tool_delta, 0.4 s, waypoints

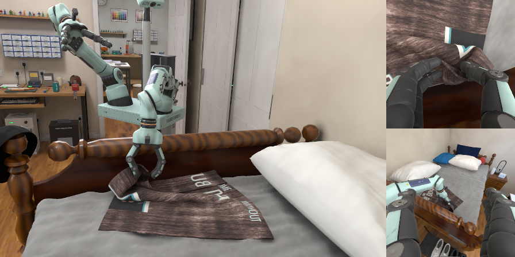R -428 76 1224, 63 39 -67, -73 0 -69, 152, tips 0 -92 177, 15 91 178, -15 91 178. L -159 535 1016, -4 98 -19, -98 -7 -17, 44, tips 0 34 177, 15 -32 178, -15 -32 178. Camera 1526, 2 32 95, 100 -5 0

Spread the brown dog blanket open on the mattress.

R500500500t500500500i500499500m500500500 L520528471500510526521t500510500i500490500m500489500
